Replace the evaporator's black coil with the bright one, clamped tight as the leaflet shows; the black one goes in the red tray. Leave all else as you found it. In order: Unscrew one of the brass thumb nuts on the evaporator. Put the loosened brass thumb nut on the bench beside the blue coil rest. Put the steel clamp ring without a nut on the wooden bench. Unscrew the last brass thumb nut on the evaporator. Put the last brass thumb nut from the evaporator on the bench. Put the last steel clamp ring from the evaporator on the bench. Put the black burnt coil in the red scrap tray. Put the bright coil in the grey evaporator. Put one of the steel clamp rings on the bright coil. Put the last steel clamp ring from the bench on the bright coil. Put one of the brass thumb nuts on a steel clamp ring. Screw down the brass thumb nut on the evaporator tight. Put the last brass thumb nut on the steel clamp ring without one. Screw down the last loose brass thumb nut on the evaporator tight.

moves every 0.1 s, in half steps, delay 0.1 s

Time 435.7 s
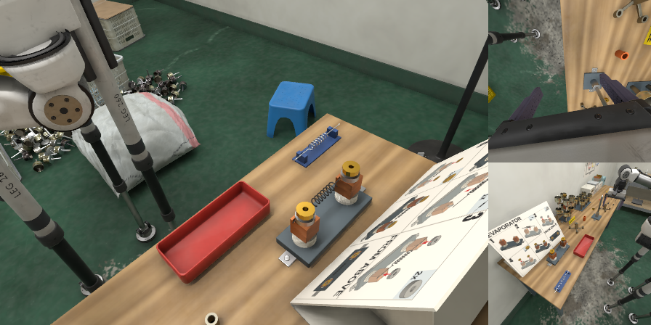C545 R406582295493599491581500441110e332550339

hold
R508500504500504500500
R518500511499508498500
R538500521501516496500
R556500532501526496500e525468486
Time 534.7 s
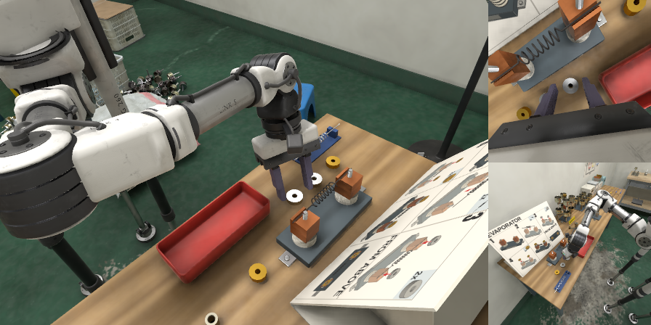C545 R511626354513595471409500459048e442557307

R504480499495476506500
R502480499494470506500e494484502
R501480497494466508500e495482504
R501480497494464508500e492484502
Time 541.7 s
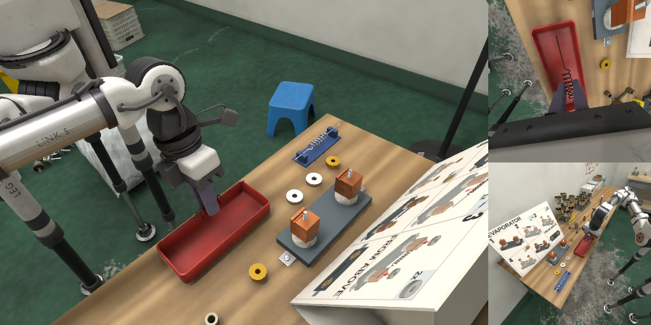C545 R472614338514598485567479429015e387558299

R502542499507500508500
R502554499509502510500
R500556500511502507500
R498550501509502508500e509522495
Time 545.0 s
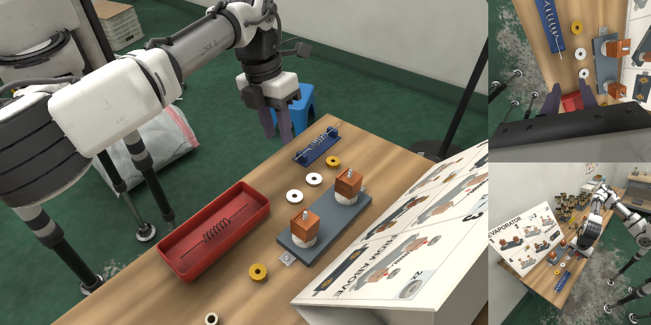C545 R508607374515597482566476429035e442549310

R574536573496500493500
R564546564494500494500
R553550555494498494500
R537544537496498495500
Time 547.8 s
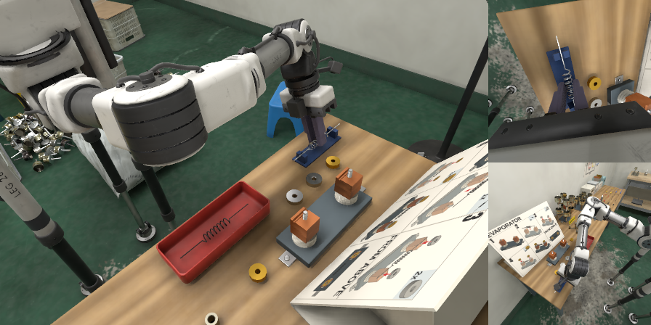C545 R528628390522595477565468431015e469556328

R498448494e486472496
R494436489e479464492
R488436470
R480450450e458496461
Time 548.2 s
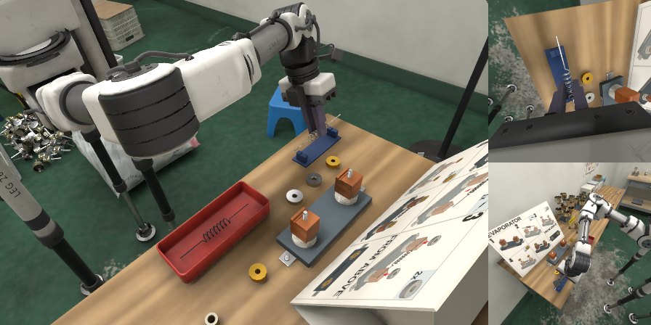C545 R528619389522595477565468431015e467552327

R473466427e446518442
R468478412
R468484405
R473488402497500499500
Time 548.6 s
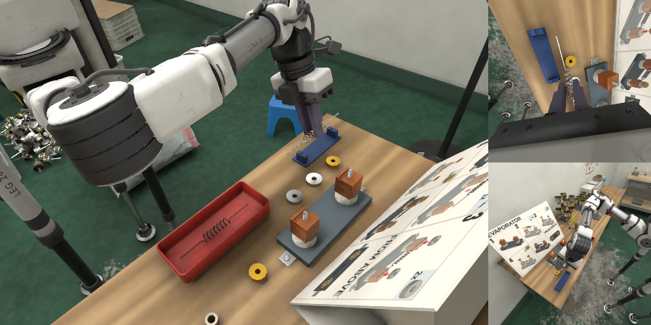C545 R523611375522595477565468431015e456553317

R485492400e425506455
R498496400e432506463
R509500409e450510474
R514504424e465512482
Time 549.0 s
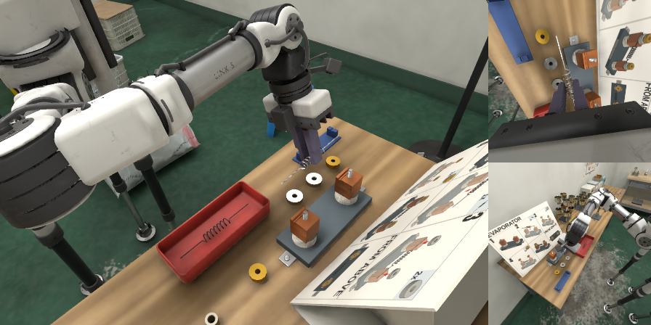C545 R519609353522595476565467431015e438555306

R513504443e477508488
R509502462
R505500482
hold
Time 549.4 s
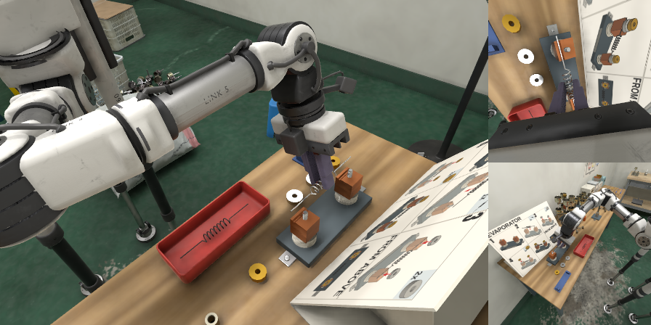C545 R522609342522595476565467431015e435556304

R502500499
hold
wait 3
R500502500
R500508500
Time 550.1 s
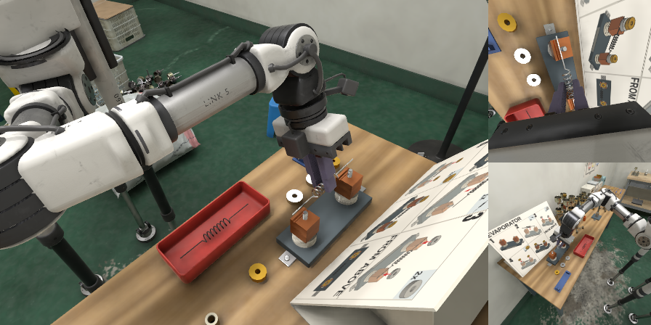C545 R522609342522594476565467431015e435556304

R500512500
R500512500
R500512500
R501512502
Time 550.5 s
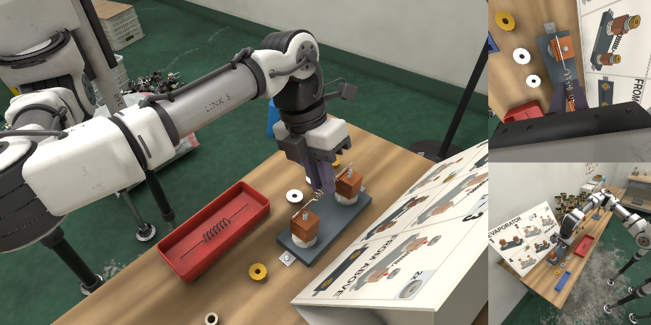C545 R522612342522595476565467431015e435557304

R503512501
R500510500
R499512498
R500512500
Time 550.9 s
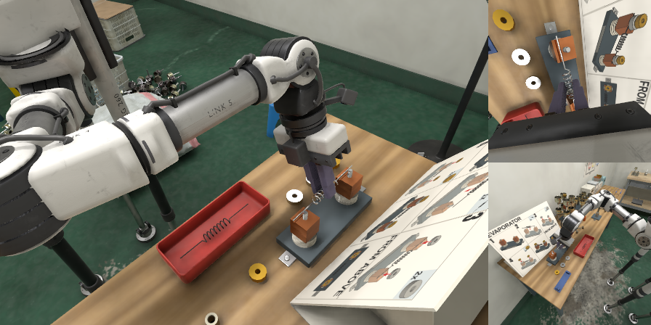C545 R522614342522594476565467431015e435559304

R500512500
R500510500
R500500500
hold
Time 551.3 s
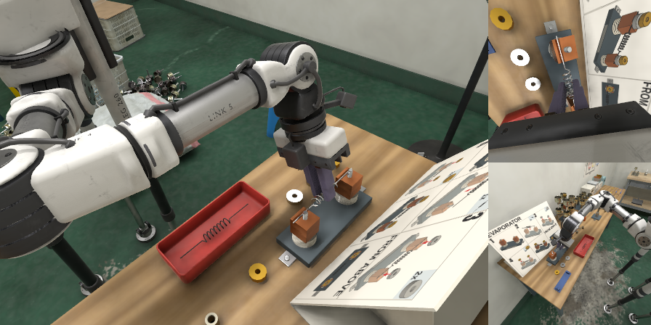C545 R522615342523594476565467431015e436559304

hold
hold
hold
hold
R500500500500500500516
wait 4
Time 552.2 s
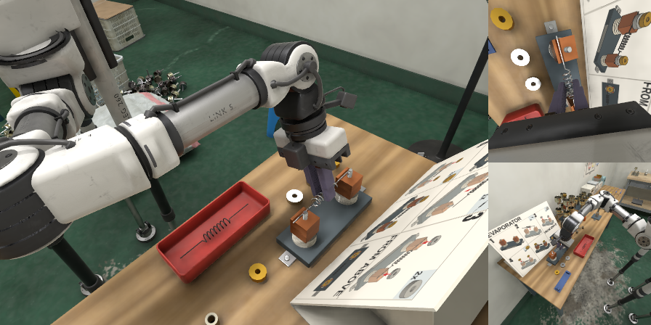C545 R522615342522594476565467431015e436560304

hold
hold
hold
R495484504
R492470507500500500520
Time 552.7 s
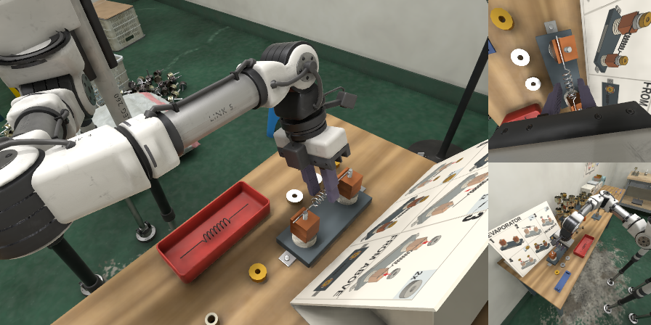C545 R522615342522594476565467431031e436560304

R488468510502504499500
R491476511501508497500
R491484511503516497500
R491490511505526494500
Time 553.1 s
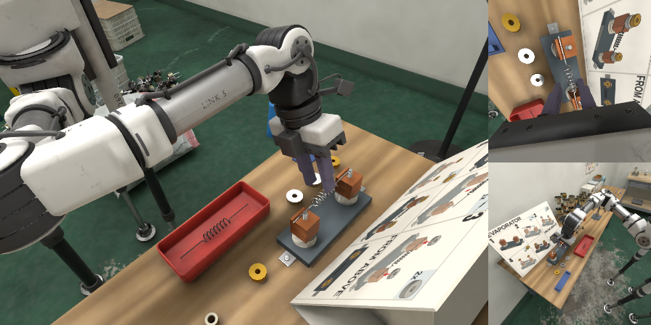C545 R520610344523594476563467429031e435557304

R490494514506534492500e501488504
R490496514506536492500
R488494516506538492500
R488494514508538491500
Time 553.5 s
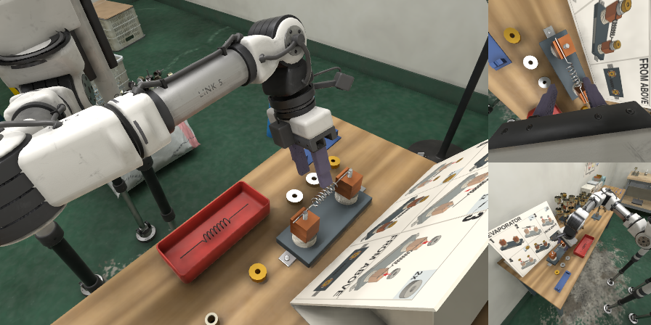C545 R518608346522594475544467416051e435555305

R486496515508538491500
R486498515506538492500
R488498516506538492500e506488506
R490498514506538492500
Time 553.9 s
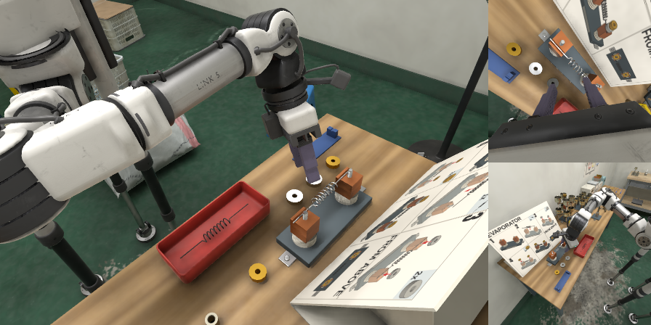C545 R515607349521594473517469406051e436555305

R491502511508538491500
R491504511508538491500
R493506511508538491500
R492508509506538492500
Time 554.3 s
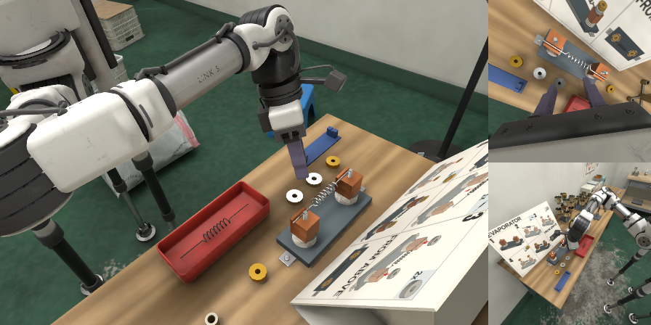C545 R513607352519594472489474404051e437554306

R494510506506538492500e505496503
R495512506506538492500
R495512506506538492500
R497516503508538491500
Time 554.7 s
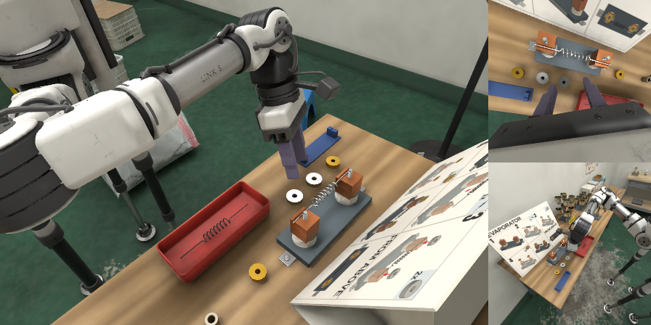C545 R512609354518594471462479410051e439553307

R498518501508536491500
R498520501506536492500
R499520503506538492500e507504502
R498520501505538490500e504504501
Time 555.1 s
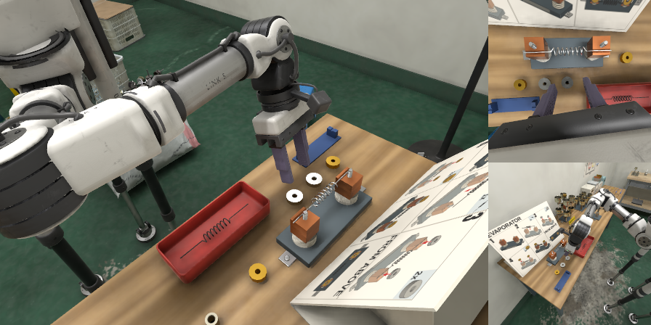C545 R512613354516594471438486423051e440556306

R500520500505538490500e504508499
R500522500508538491500e504512499
R500522500508536491500
R498520501506534492500
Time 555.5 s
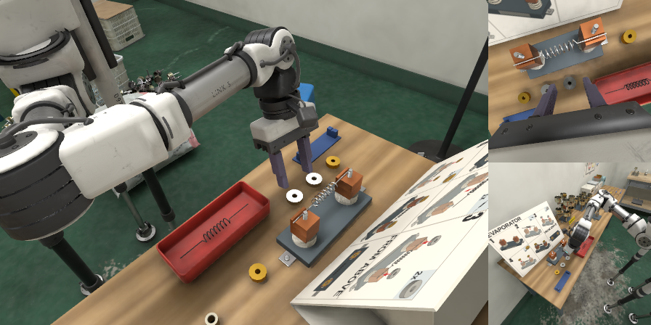C545 R511618354513595471416495445051e441558306

R498518501505526494500
R500518500503518497500
R500524500501510497500
R501528502
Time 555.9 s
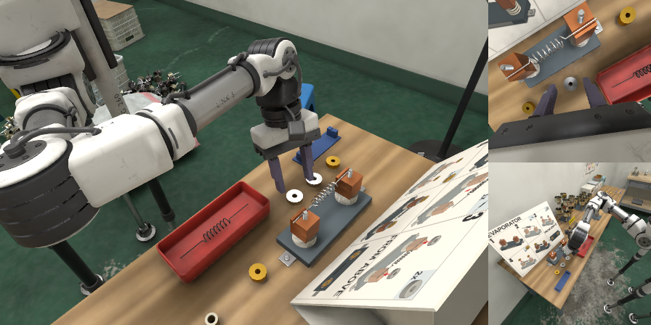C545 R511621354512595471409499459051e442560306

R501520502
R500508500
hold
hold
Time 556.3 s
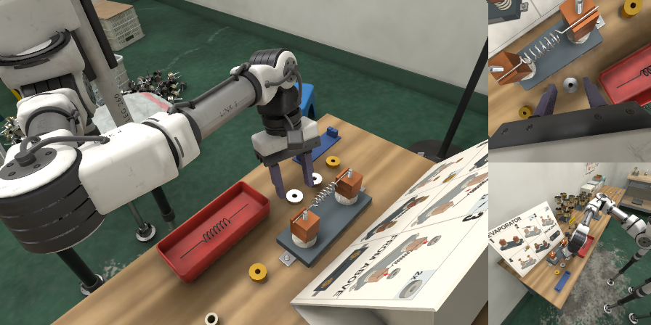C545 R511625354512595471408500461051e442562306

hold
R501512502
R501524504
R501530504e506510500
R499526503e504506501
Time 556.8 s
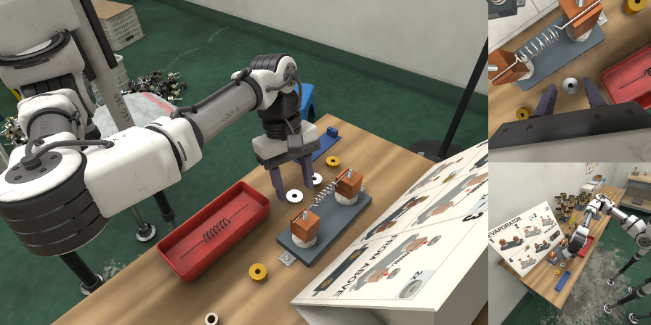C545 R511628355513595471408500461051e443563306

R499516503
hold
hold
R500500500500500500468
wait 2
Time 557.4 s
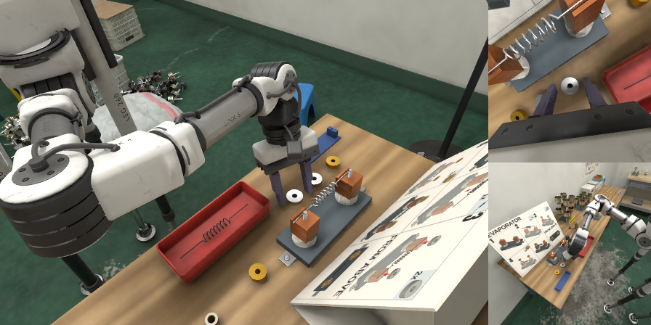C545 R511631355513595471408500461051e444564306

hold
hold
hold
hold
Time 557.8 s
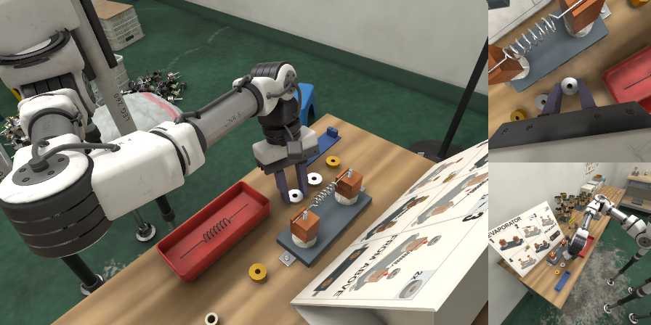C545 R511631355513595471408500461030e444564306

hold
R499482498
R499460498
R500432500
R500414500e489456506
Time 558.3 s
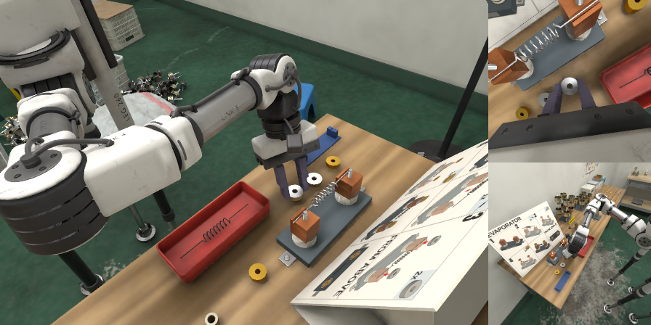C545 R511626355513595471408500461030e443563306

R501406489e483452505
R500412475e475460500
R503438449e463478491
R503466424e455496483
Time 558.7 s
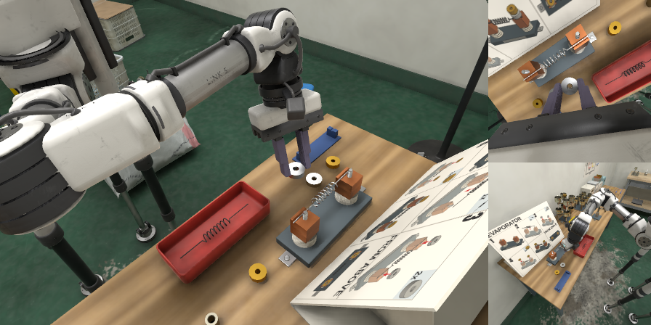C545 R511607352513595471408500461030e440554307

R503488409e447504479
R503498409
R502502426
R501502449
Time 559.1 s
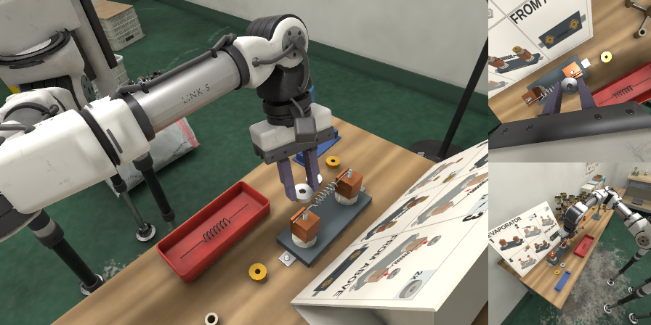C545 R512605334512595471408500461030e430554303

R501500477
hold
hold
hold
R500500500
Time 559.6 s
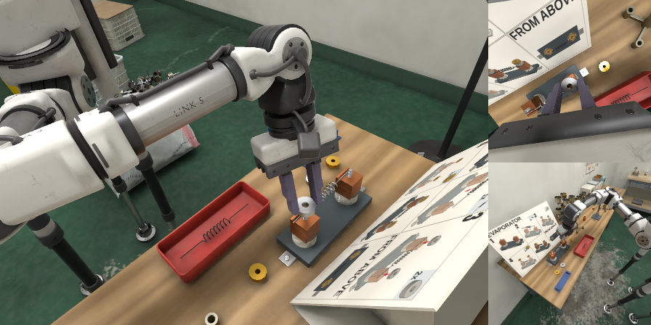C545 R512605329512595471408500461030e427556302

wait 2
R500502500
R501506502
R501510502
R499512503
R498512501
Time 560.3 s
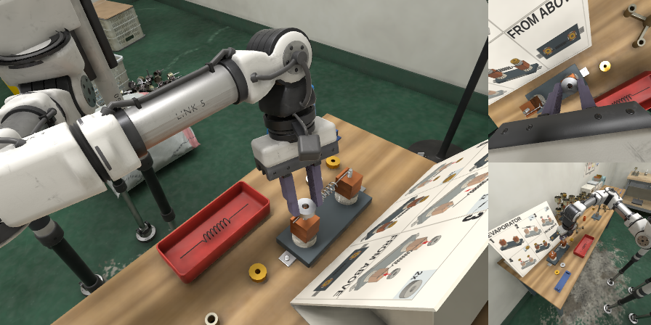C545 R512607329512595471408500461030e427556302

R500512500
R500512500
R500512500
R500512500
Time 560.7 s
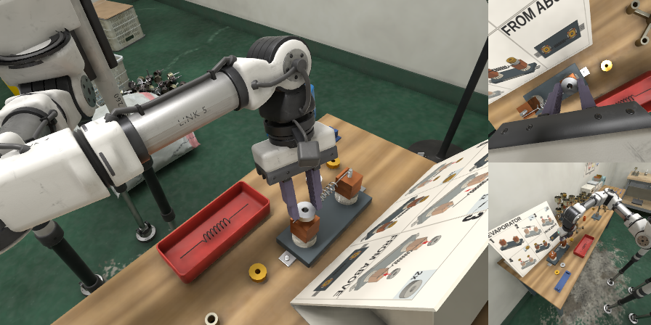C545 R512609330512595471408500461030e427558301

R500510500
R500512500
R500512500
R500512500
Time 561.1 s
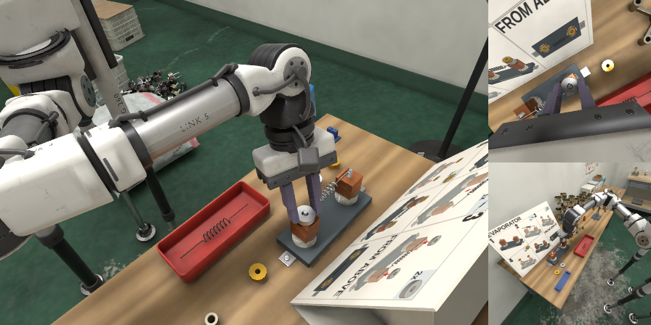C545 R512612330512595471408500461030e427559301

R500510500e500500500
R500510500e500500500
R500500500e500502500
hold
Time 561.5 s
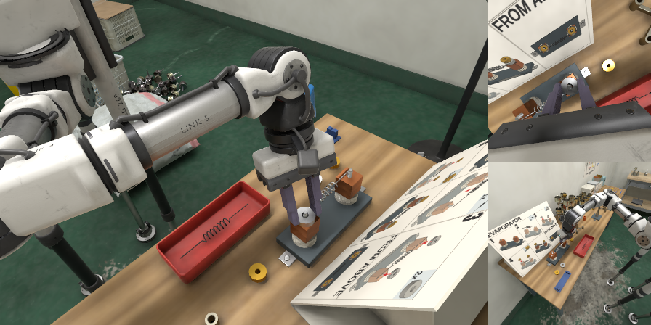C545 R512612330512595471408500461030e427559301

hold
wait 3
R500500500500500500516
hold
hold
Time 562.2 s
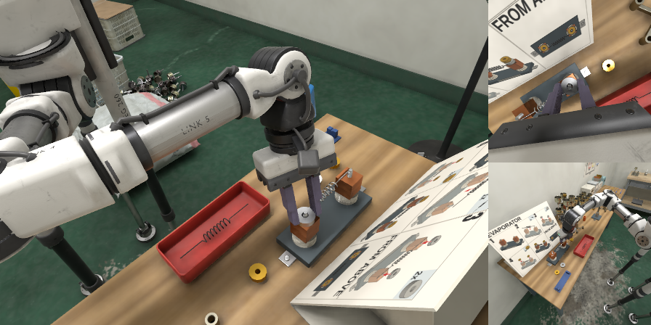C545 R512612330512595471408500461030e427560301

hold
hold
hold
R500484500
R498470501500500500504
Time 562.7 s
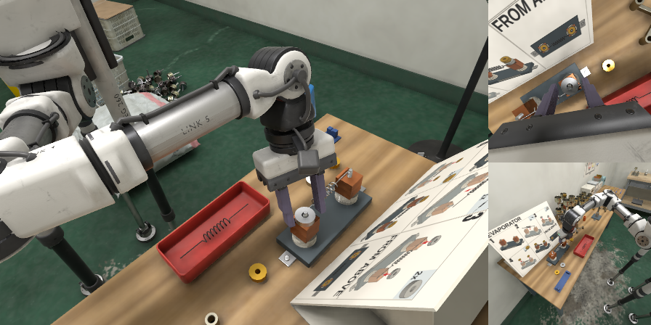C545 R512612330512595471408500461046e427560301

R501466508500498500500
R506472519500492500500
R513484540500484500500
R519492561500476500500
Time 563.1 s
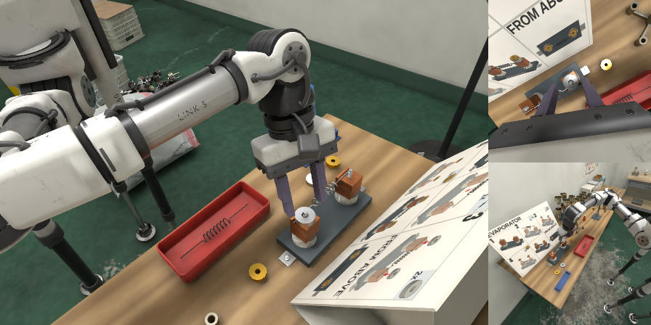C545 R512606331513595471409500459046e428557302

R524498581499468498500e543494516
R527498590499464498500e548492520
R527500592499464498500e553496523
R527504590500462500500e553504523
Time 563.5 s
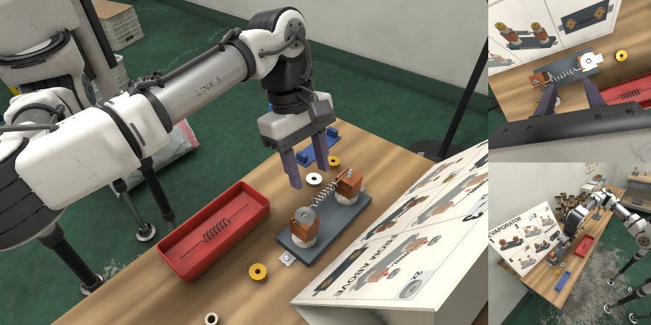C545 R517605346520595474419501441050e436556305

R522518577500462500500e543510518
R517536562500464500500
R512552538499466498500
R509562522499468498500
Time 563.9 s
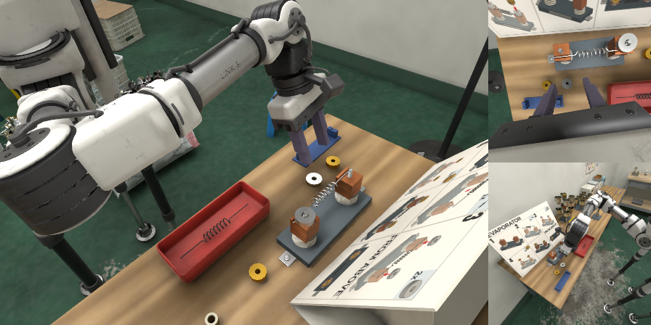C545 R522609362525595480438500422050e446558308

R503560510499474498500
R501550504500484500500
R500538500500492500500e496516495
R500532500
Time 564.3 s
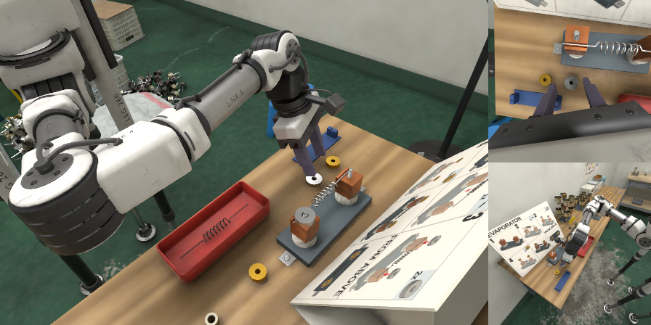C545 R523621366529594484453500412050e446566307

R499520498
hold
hold
hold
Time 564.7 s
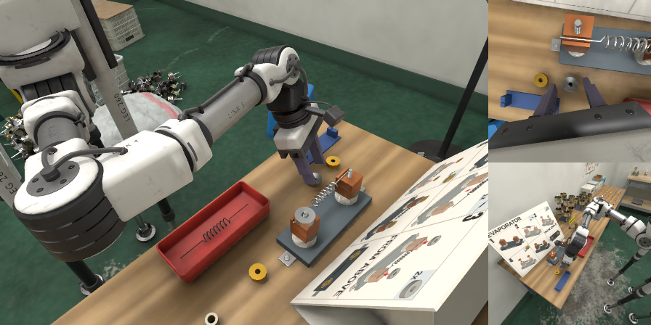C545 R523625365530594485454500411050e446568307

hold
R501512502
R501524502
R499530503
R499526503
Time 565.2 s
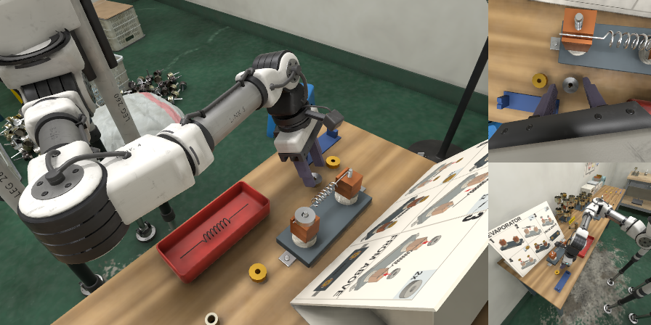C545 R523628366529594485454500411050e446569307

R500514500
R500506500
hold
R500500500500500500468
R500500500
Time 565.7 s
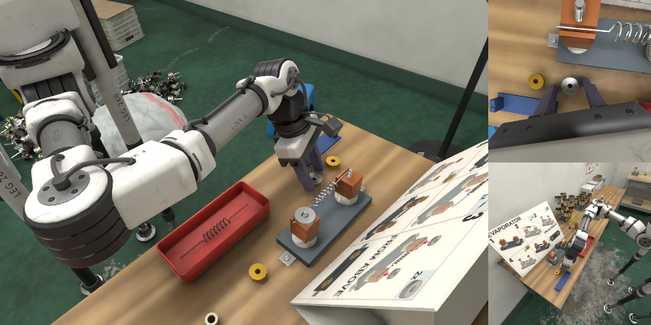C545 R523631366530594485454500411050e447571307

hold
hold
hold
hold
hold
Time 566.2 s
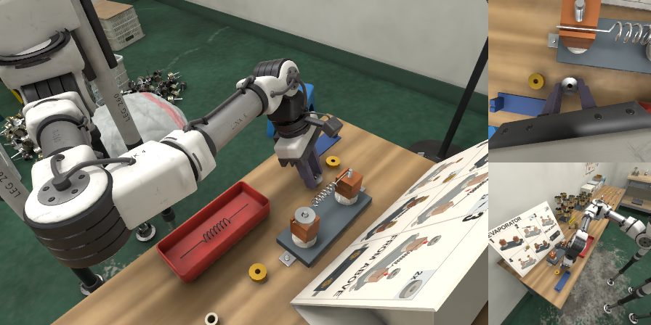C545 R523631366530594485454500411030e447571307

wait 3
R500484500
R500466500e499478503
R500442500e497466503
R499424498e492458502
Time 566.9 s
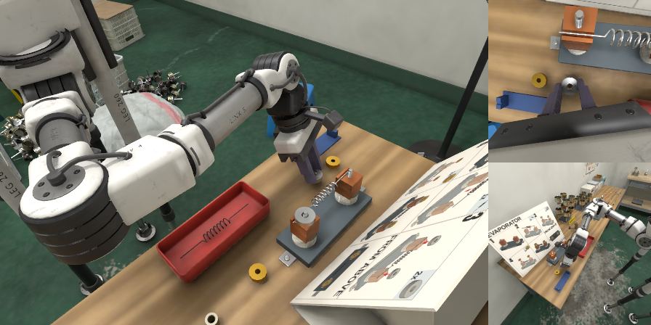C545 R523627366530594485454500411030e446569307

R503412495e493458504
R509412489e493460504
R522430476e495472504
R535454459e496486501
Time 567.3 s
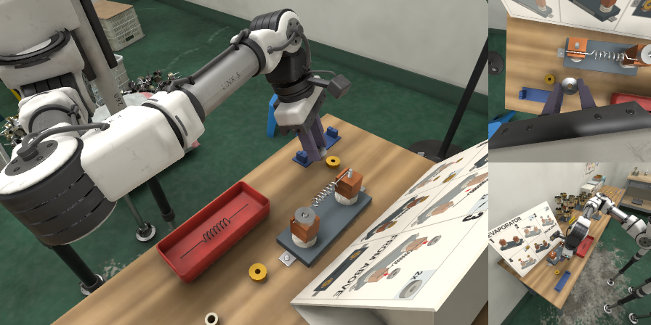C545 R524609364530594485454500411030e445561308

R546478448e497498499
R549492444e502506499
R540500454e502506499
R528502468
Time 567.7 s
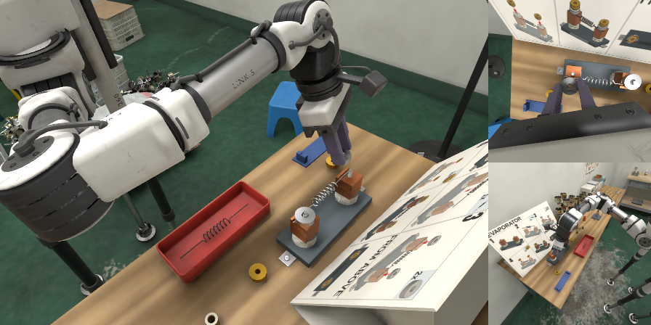C545 R534605353529595485454500411030e445560308

R514500483
hold
R500500500
hold
hold
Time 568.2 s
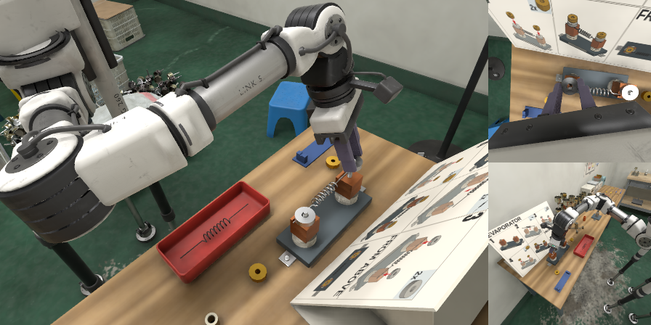C545 R536605351529594485454500411030e445560308

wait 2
R500502500
R497506499
R497510499
R497512499
R500512500
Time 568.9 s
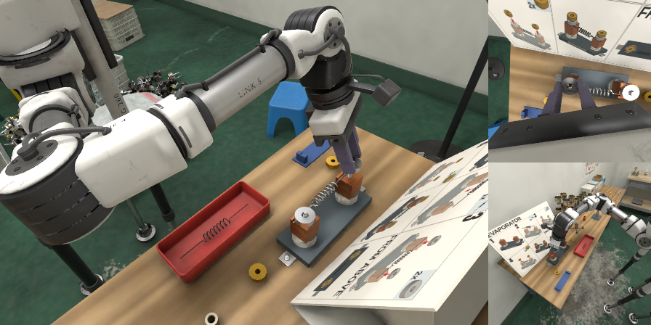C545 R535607351530594485454500411030e445561307

R500512500
R500512500
R500512500
R500512500
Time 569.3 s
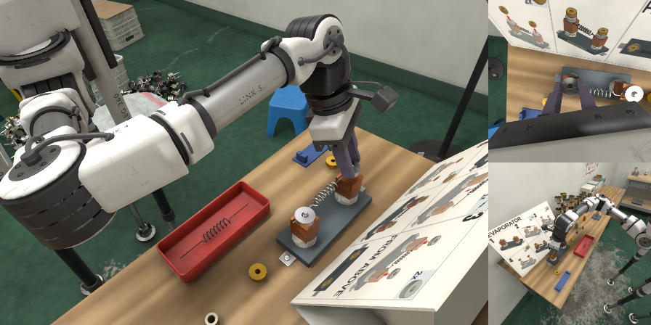C545 R535609351529594485454500411030e445562307

R500512500
R500512500
R500510500
R500512500
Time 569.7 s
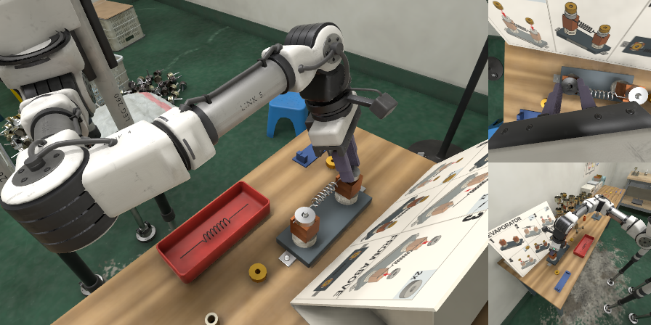C545 R535612351529594485454500411030e445564307

R498510501
R500500500
R500500500
hold
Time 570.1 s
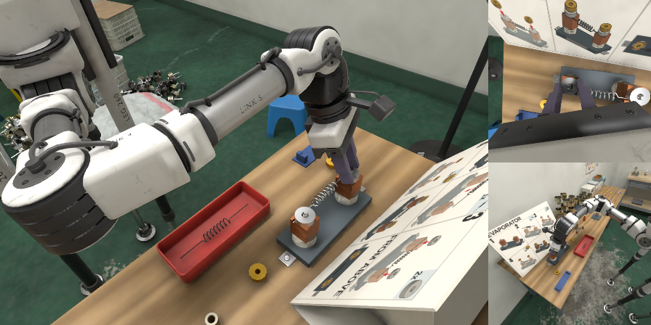C545 R535612351530594485454500411030e445564307

hold
hold
hold
R500500500500500500516
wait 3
